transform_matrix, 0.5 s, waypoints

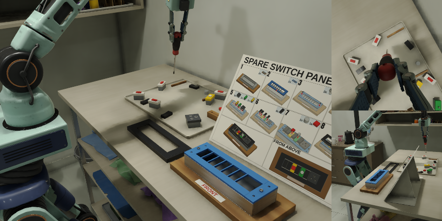R 662 156 271, 6 29 -96, 97 -24 -1, 31. Base. Camera -73 -866 545, 49 76 -44, 82 -56 -6
matrix: 0.229 0.971 0.061 0.662 0.928 -0.237 0.289 0.156 0.295 -0.009 -0.955 0.271; gripper: 0.031
base: 0.000 0.000 0.000

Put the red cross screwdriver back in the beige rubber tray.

matrix: 0.051 0.998 0.019 0.692 0.937 -0.055 0.345 0.192 0.346 0.000 -0.938 0.204; gripper: 0.022
